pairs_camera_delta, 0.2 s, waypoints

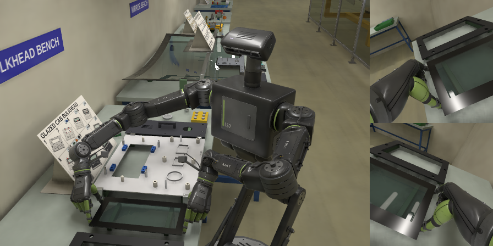R -318 316 1234, 35 86 36, -14 43 -89, 67, tips 12 -9 124, 12 103 124, 7 43 74, -10 41 66, -21 40 59. L 5 333 1190, -32 83 45, 15 -43 89, 66, tips 11 9 124, 12 -102 124, 6 -43 74, -10 -40 66, -22 -39 60. Base. Camera 846, -1 -90 -43

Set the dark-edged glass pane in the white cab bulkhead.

R: position x=+5 y=-31 z=-17 rotation rx=-0.3 ry=-0.4 rz=-0.5 grip=+1 thumb thumb_x=+5 thumb_y=-1 thumb_z=+0 index index_x=+5 index_y=+0 index_z=+1 middle middle_x=+0 middle_y=+0 middle_z=+0 ring ring_x=+0 ring_y=+0 ring_z=-1 little little_x=+0 little_y=+0 little_z=-1 | L: position x=-5 y=-32 z=-15 rotation rx=-0.1 ry=+0.0 rz=+0.5 grip=+2 thumb thumb_x=+6 thumb_y=+1 thumb_z=+0 index index_x=+4 index_y=-4 index_z=-1 middle middle_x=+0 middle_y=+0 middle_z=+1 ring ring_x=+0 ring_y=+0 ring_z=+1 little little_x=+0 little_y=+0 little_z=+1 | base forward=+0 left=+0 turn_left=+0.0
